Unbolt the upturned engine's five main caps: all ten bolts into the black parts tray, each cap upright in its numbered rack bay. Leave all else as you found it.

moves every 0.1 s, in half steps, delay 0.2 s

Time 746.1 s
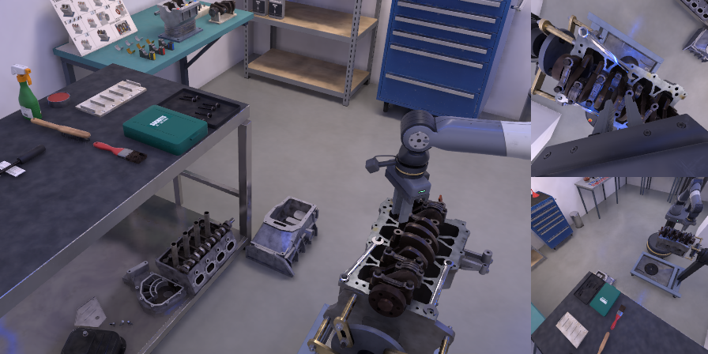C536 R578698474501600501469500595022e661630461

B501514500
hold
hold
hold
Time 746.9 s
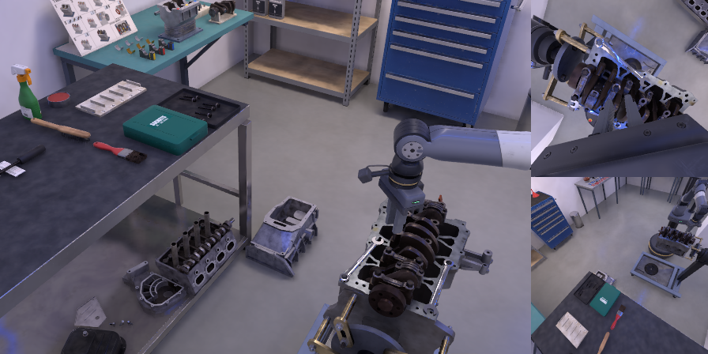C536 R575698470501600500469500595022e658630455

R501534494500496500500
R503542492
R503538494500498502500
R502528498
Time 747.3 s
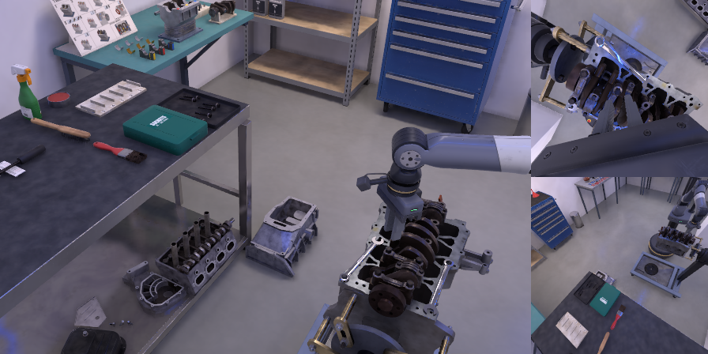C536 R575705469501600500467500594022e657631454

R504514503
hold
hold
hold
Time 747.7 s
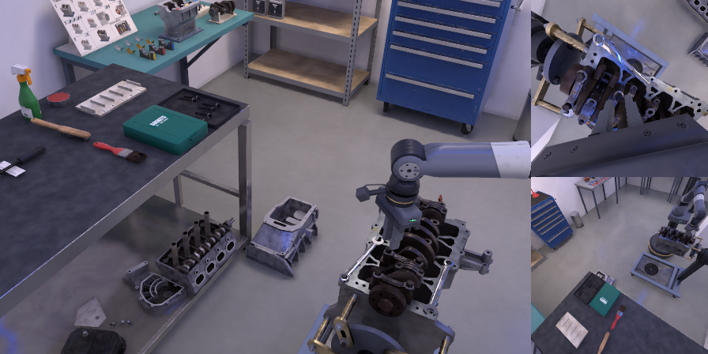C536 R575709469500600500467500594022e657631454

R500506500
R498514500
R500514498
R502510500500502500500
R502510500
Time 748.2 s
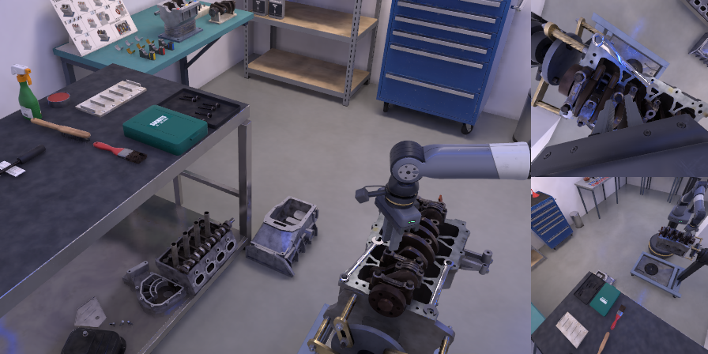C536 R575711469500600500467500594022e656632454

R502512500
R504510501
R504508503
R502504502
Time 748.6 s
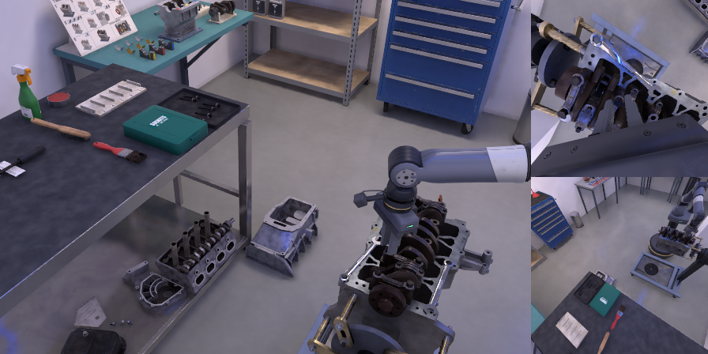C536 R574714468500600500468500595022e655633454

hold
hold
hold
R504498501500500500478
R504498499
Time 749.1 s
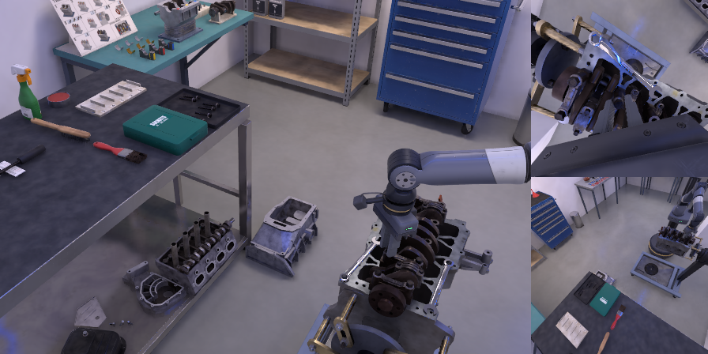C536 R574715469500600500468500595022e655633455

hold
hold
hold
hold
hold
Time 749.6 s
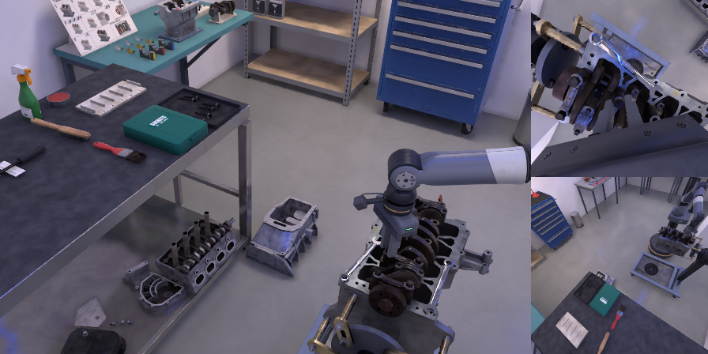C536 R575715468500600500468500595019e655633454

hold
hold
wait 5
R502498502500480500500
R502498502500460500500
